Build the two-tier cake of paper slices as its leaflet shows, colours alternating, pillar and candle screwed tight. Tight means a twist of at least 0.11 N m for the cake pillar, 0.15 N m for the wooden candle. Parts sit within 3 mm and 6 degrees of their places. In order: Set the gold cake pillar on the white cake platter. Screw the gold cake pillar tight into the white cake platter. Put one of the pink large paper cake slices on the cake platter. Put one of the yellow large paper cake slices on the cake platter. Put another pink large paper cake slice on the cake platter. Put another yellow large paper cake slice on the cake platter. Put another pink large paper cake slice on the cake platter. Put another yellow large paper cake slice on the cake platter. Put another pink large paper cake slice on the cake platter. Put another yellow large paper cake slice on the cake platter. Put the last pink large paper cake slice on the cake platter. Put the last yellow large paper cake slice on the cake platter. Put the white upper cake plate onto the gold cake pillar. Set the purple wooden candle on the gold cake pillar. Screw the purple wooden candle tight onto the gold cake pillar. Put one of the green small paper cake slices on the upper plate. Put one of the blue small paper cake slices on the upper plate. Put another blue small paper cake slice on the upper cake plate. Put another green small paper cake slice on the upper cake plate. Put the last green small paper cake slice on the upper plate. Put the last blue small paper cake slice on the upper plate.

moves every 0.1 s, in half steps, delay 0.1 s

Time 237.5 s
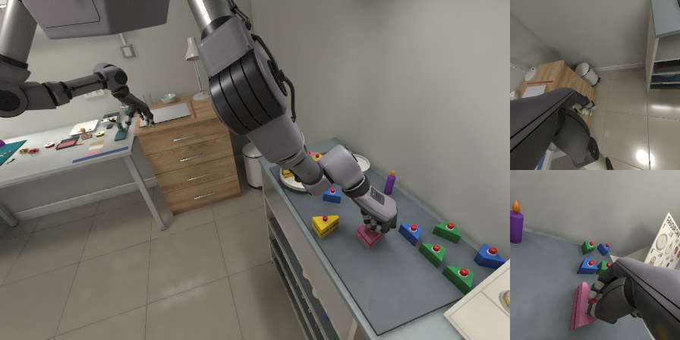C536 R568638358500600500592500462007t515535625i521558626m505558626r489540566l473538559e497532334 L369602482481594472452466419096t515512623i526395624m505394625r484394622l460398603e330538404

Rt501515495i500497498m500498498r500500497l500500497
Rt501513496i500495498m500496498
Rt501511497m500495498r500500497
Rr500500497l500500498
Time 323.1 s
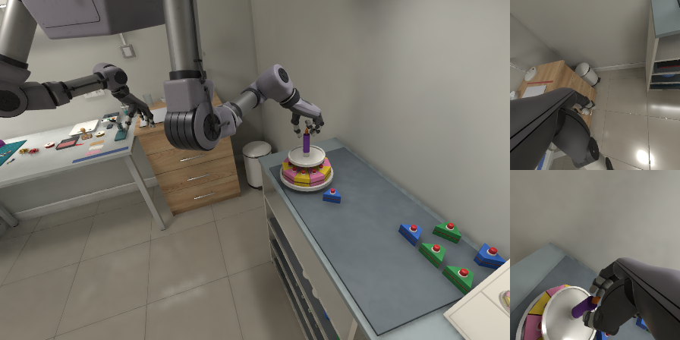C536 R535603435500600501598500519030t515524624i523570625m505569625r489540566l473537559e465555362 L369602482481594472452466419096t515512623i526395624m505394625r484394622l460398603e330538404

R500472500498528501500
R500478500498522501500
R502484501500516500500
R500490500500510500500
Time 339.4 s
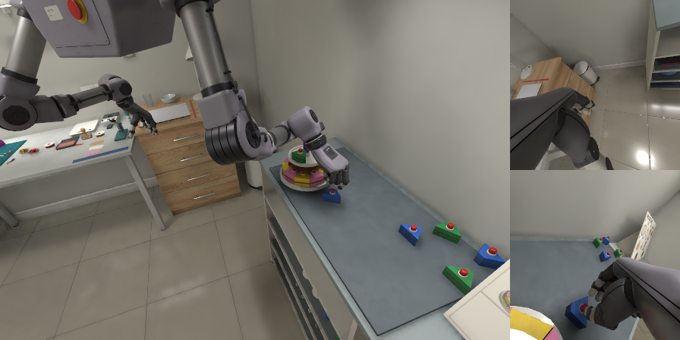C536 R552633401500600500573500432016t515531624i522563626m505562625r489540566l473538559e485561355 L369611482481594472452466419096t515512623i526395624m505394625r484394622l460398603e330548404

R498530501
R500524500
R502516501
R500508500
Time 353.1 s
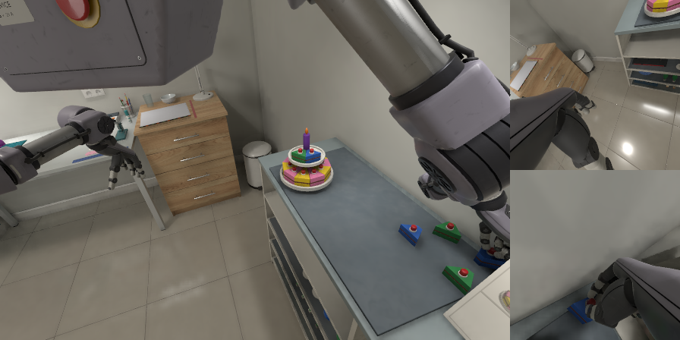C536 R629639337500600500574500432008t515534624i521558626m505557625r489540566l473538559e560545306 L387611400488594468474466409096t515512623i526395624m505394625r484394622l460398603e369548315

Rt500501500i500499500m500499500
Rt501506498i500497499m500499499r500500499l500500499
Rt501510497i500495499m500498498r500500497l500500497
Rt501507498i500496499
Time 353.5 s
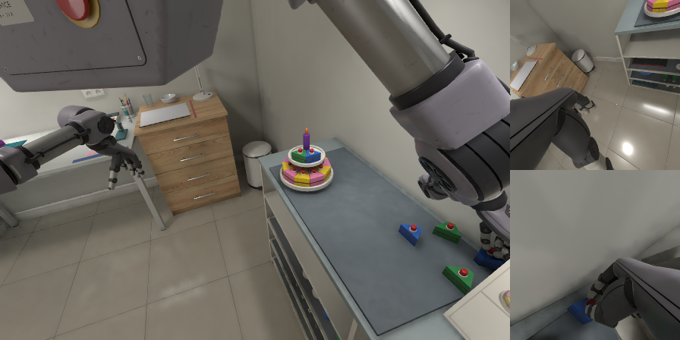C536 R629639336500600500574500432007t515535624i521557626m505555625r489540565l473538559e560545306 L387611400488594468474466409096t515512623i526395624m505394625r484394622l460398603e369548315

Rt501507498i500495498r500500497
R500490500r500500497l500500498
R502474499l500500498
R500466500494492498500r500500497l500500498
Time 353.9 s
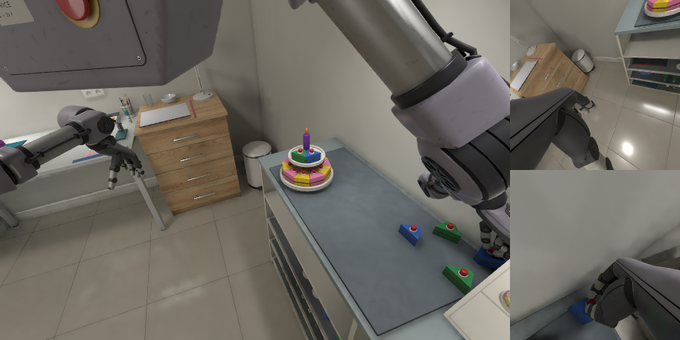C536 R629638337500600500574500432006t515535624i521557625m505555625r489540561l473538556e560545306 L387611400488594468474466409096t515512623i526395624m505394625r484394622l460398603e369548315

R491470504485478500500r500501497l500501498
R481478509477464502500t501508498l500501498
R477480514470454504500r500501498l500501498
R472480519465450505500m500497498r500501498l500501498
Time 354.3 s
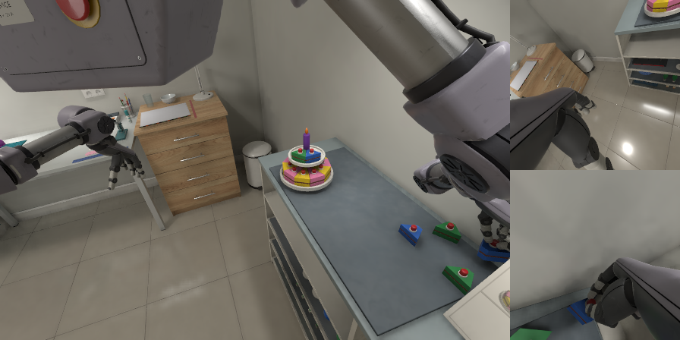C536 R626632337501599487586492449006t515535624i521557625m505555625r488541558l473538553e562541302 L387611400488594468474466409096t515512623i526395624m505394625r484394622l460398603e369548315

R468478526466448503500t501509497i500494498m500496498
R457476536465446505500t501510497r500501499l500501499
R450472546467448507500i499493498r500501499l500501499
R440470558471450508500
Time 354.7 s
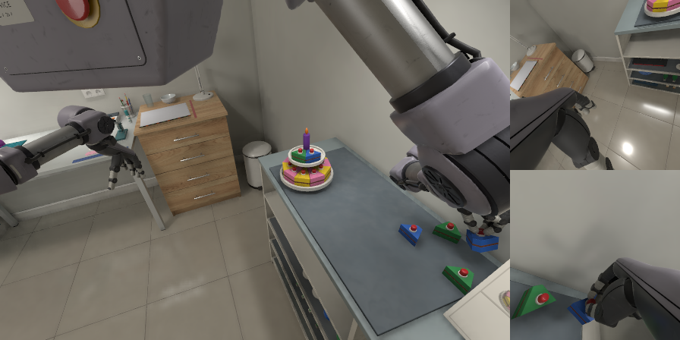C536 R618626343508592463599487489005t515536624i521557625m505555625r488542556l472540551e557544300 L387611400488594468474466409096t515512623i526395624m505394625r484394622l460398603e369548315

R431472570478454513500
R427476575487460517500
R431480576497468520500
R433484575506476524500
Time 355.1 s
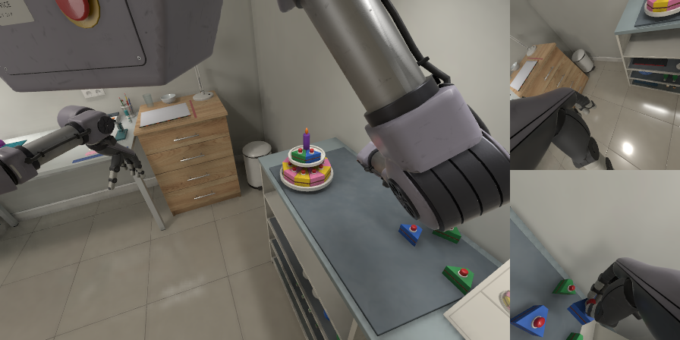C536 R604620358513588454597498524005t515536624i521557625m505555625r488543556l472540551e549550300 L387611400488594468474466409096t515512623i526395624m505394625r484394622l460398603e369548315

R431486576511480526500
R432486574515484527500
R432486574519486528500
R432482574521488529500
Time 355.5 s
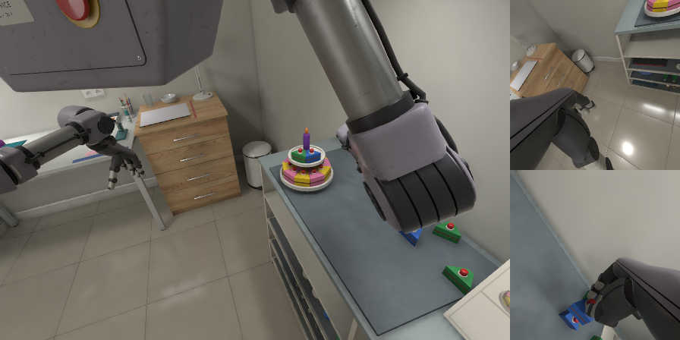C536 R588616375502593463591513538005t515536624i521557625m505555625r488543556l472540551e544555304 L387611400488594468474466409096t515512623i526395624m505394625r484394622l460398603e369548315

R432480574521488529500
R430476574521488529500
R431472570523486529500
R432470564522484527500
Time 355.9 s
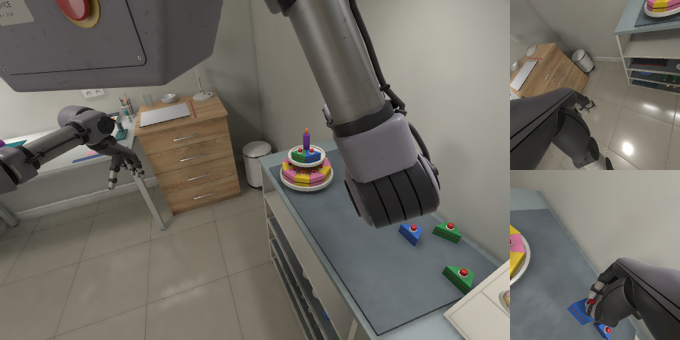C536 R572612391485596477583525550005t515536624i521557625m505555625r488543556l472540551e540559309 L387611400488594468474466409096t515512623i526395624m505394625r484394622l460398603e369548315

R431466562522482527500
R428462563522480527500
R431458560521478522500
R428452557521474520500
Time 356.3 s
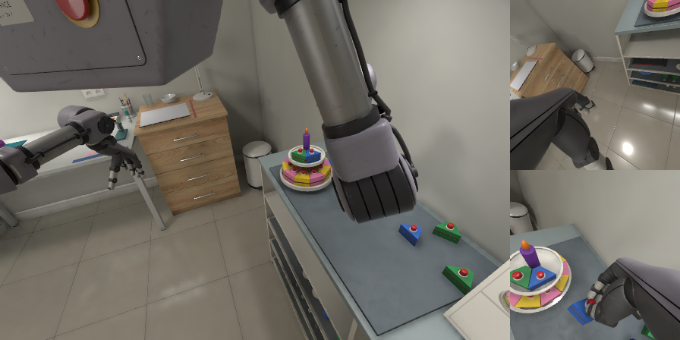C536 R556604406470595489569530566005t515536624i521557625m505555625r488543556l472540551e537562314 L387611400488594468474466409096t515512623i526395624m505394625r484394622l460398603e369548315

R429450555524470519500
R431448553525464515500
R432446552525458509500
R437450549524452503500
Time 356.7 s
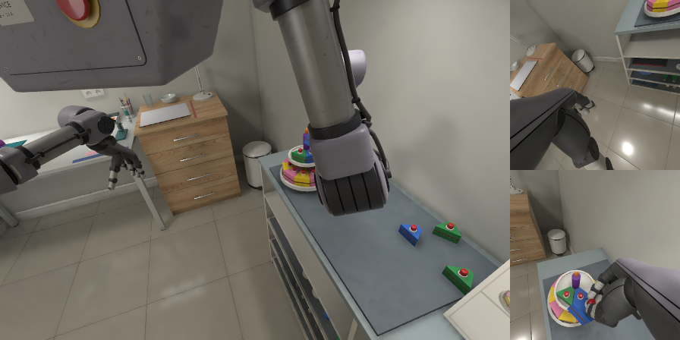C536 R540592418461592496546523586005t515536624i521557625m505555625r488543556l472540551e532565321 L387611400488594468474466409096t515512623i526395624m505394625r484394622l460398603e369548315

R444458545524446494500
R455470542523444484500
R467488536519446476500
R476502533516446471500
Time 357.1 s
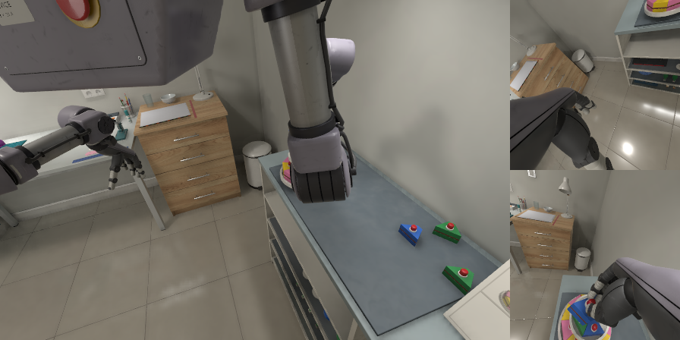C536 R529584427469595498509505599005t515536624i521557625m505555625r488543556l472540551e523569331 L387611400488594468474466409096t515512623i526395624m505394625r484394622l460398603e369548315

R481506532517446469500
R481516532514450471500
R480534534513456475500
R484550527512466480500
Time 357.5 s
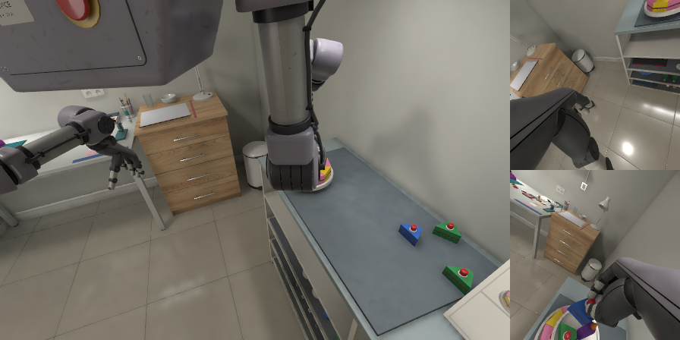C536 R525587435491600502470496595005t515536624i521557625m505555625r488543556l472540551e513571342 L387611400488594468474466409096t515512623i526395624m505394625r484394622l460398603e369548315

R490562514508478488500
R495562505504490493500i499492497m500497499
R498548499
R501534498
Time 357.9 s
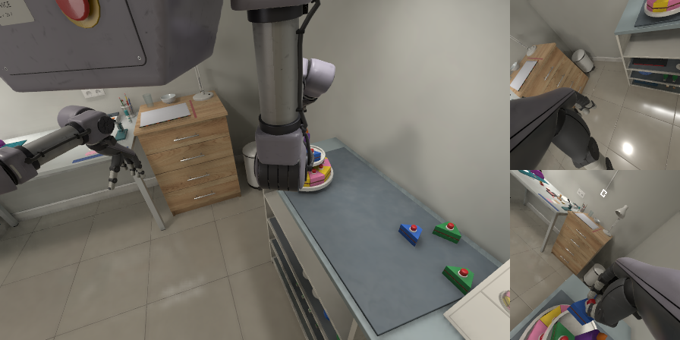C536 R523600438499600506456495590005t515536624i521557625m505555625r488543556l472540551e507571343 L387611400488594468474466409096t515512623i526395624m505394625r484394622l460398603e369548315

R501522498500500500500
R501512498
R501510498
R501508498
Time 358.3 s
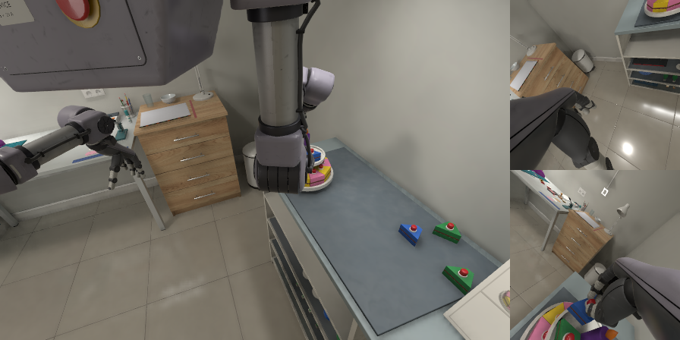C536 R523604438499600506456494590005t515536624i521557625m505555625r488543556l472540551e507571341 L387611400488594468474466409096t515512623i526395624m505394625r484394622l460398603e369548315

hold
hold
R504508501498494499500
R508516502496488501500
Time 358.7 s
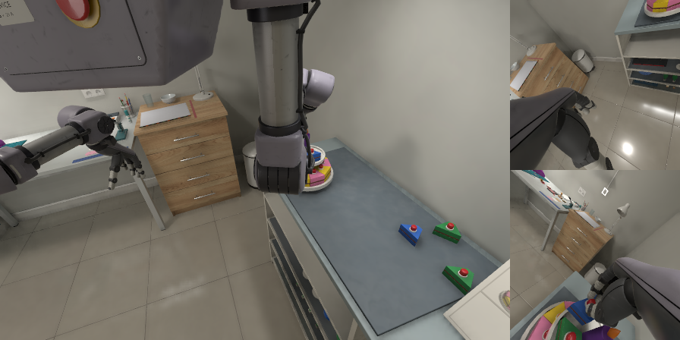C536 R523605437499600506456495590005t515536624i521557625m505555625r488543556l472540551e507571341 L387611400488594468474466409096t515512623i526395624m505394625r484394622l460398603e369548315

R510520501
R509524498
R505522495
R505516495
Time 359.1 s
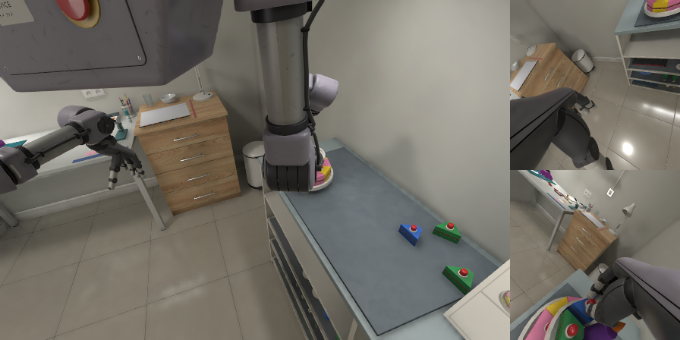C536 R525610437499600504452496588005t515536624i521557625m505555625r488543556l472540551e511571341 L387611400488594468474466409096t515512623i526395624m505394625r484394622l460398603e369548315

R503510497
R501510498
R498510499
R498508499
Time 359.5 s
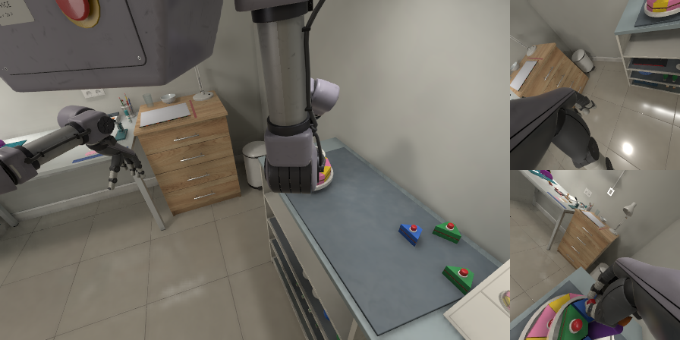C536 R526613437499600504452496588005t515536624i521557625m505555625r488543556l472540551e512571340 L387611400488594468474466409096t515512623i526395624m505394625r484394622l460398603e369548315

R498504499
R498502499
hold
hold
hold
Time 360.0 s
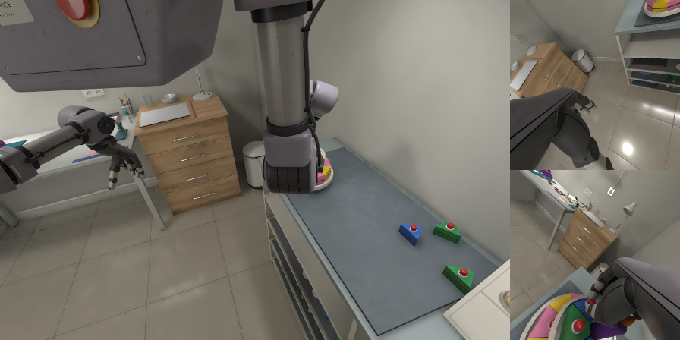C536 R525614436499600504452496588005t515536624i521557625m505555625r488543556l472540551e511571340 L387611400488594468474466409096t515512623i526395624m505394625r484394622l460398603e369548315

Rt500505499i500496499m500499500
Rt500501500i500499500m500499500
Rt500499500i500501500m500501500
hold
Rt500499500i500501500m500502500
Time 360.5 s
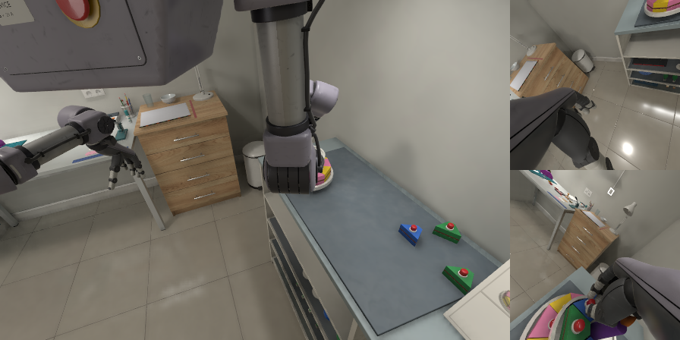C536 R525614437499600504452496588007t514535624i521558626m505555625r488543556l472540551e511571340 L387611400488594468474466409096t515512623i526395624m505394625r484394622l460398603e369548315

Rt500499500i500501500m500502500
Rt500496500i500504500m500504500
Rt500497500
Rt500498500m500504500r500499502l500499502
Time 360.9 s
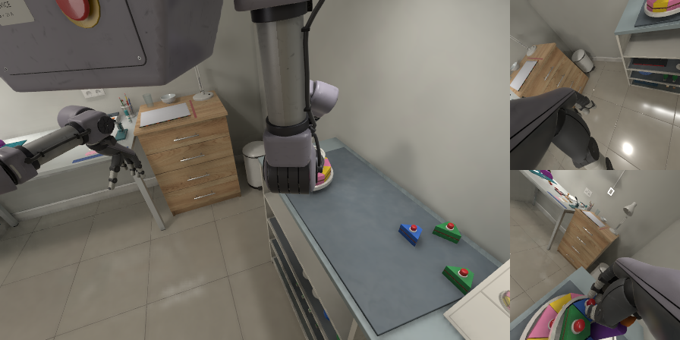C536 R525614437499600504452496588011t514533624i522559626m505558625r488543556l472540551e511571340 L387611400488594468474466409096t515512623i526395624m505394625r484394622l460398603e369548315

Rt500501500r500499505l500499504
R500492500t501501500r500499505l500499504
R500476500m500501500r500499505l500499505
R489470501499496502500r500499505l500499504
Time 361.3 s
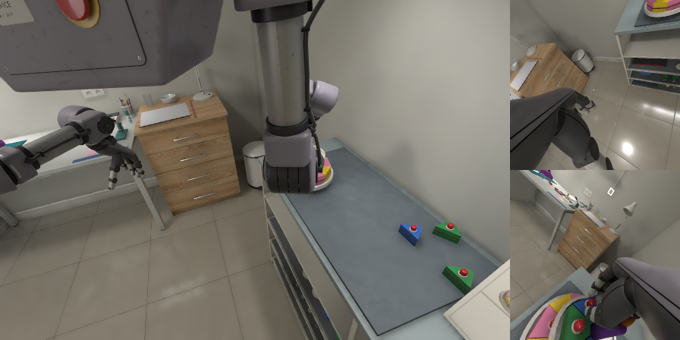C536 R525613436499600504452496588015t515532624i522562626m505562625r488542560l473539554e511571340 L387611400488594468474466409096t515512623i526395624m505394625r484394622l460398603e369548315

R470476502498490501500r500499505l500499504
R467488491495486503500
R484500469495484503500
R508510440495480503500
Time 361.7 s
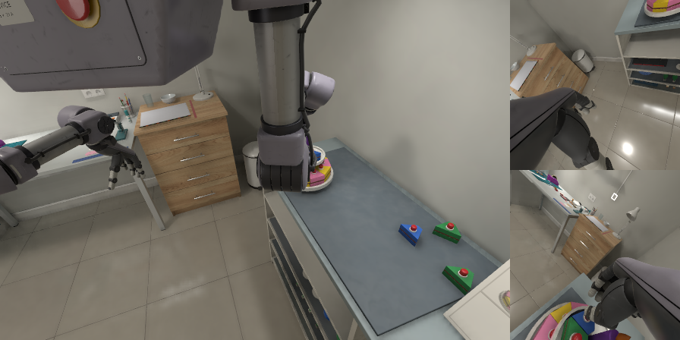C536 R521608436497600502447497584015t515532624i522562626m505562625r489540565l473538559e508571342 L387611400488594468474466409096t515512623i526395624m505394625r484394622l460398603e369548315

R526514420493474504500
R533514410490472506500
R538516402490470506500
R538518401491468504500
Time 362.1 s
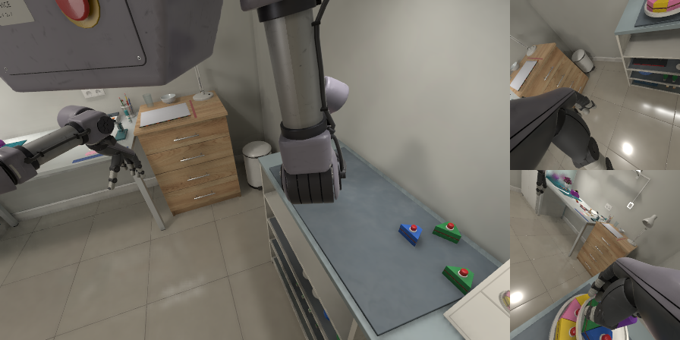C536 R525611420495600496432499574015t515532624i522562626m505562625r489540566l473538559e522569329 L387611400489594468474466409096t515512623i526395624m505394625r484394622l460398603e369548315

R540516401491470504500
R544516402491470504500
R545516405491468504500
R546518409489470501500
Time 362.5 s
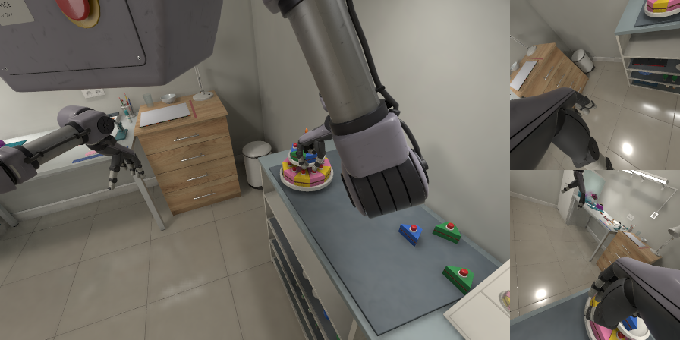C536 R533614398495599489417502556015t515532624i522562626m505562625r489540566l473538559e543559314 L387611400489594468474466409096t515512623i526395624m505394625r484394622l460398603e369548315

R547520411489470501500
R551520413489470501500
R553518415490470499500
R557516416490470499500
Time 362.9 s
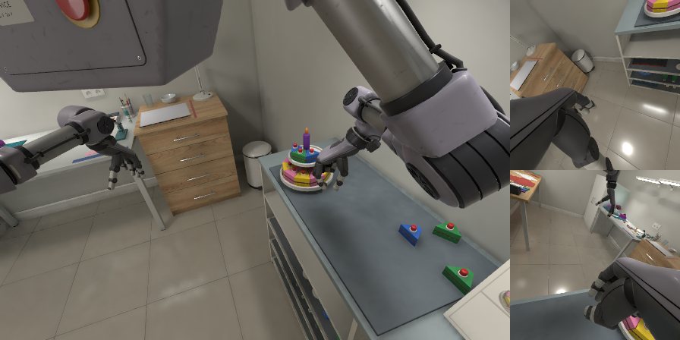C536 R544618378498598480406505534015t515532624i522562626m505562625r489540566l473538559e558546306 L387611400489594468474466409096t515512623i526395624m505394625r484394622l460398603e369548315

R560514417490470499500
R566514421490470497500
R568518426490470497500
R574520429491468495500
